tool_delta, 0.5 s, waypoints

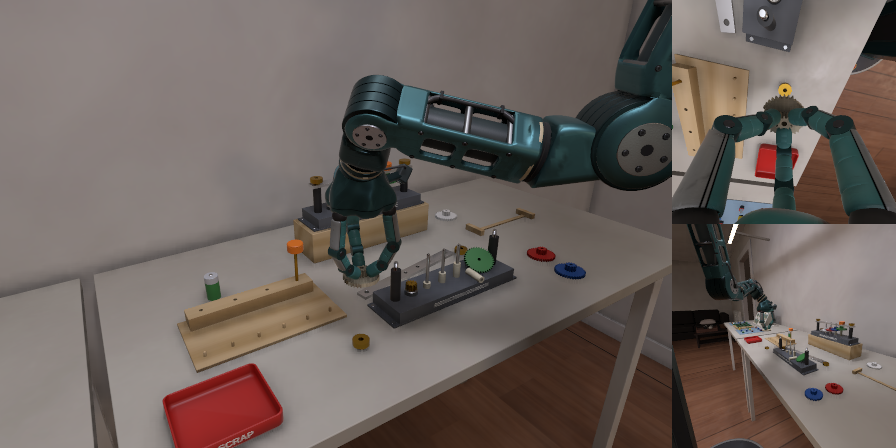R 27 317 569, 1 100 0, 22 0 -98, 11, tips 0 -13 152, 12 7 152, -11 7 152. Base. Camera 1257, -1 40 92, 100 3 0

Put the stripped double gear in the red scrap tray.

R356568499500499435489t500515492i483487488m518489488 B500500500
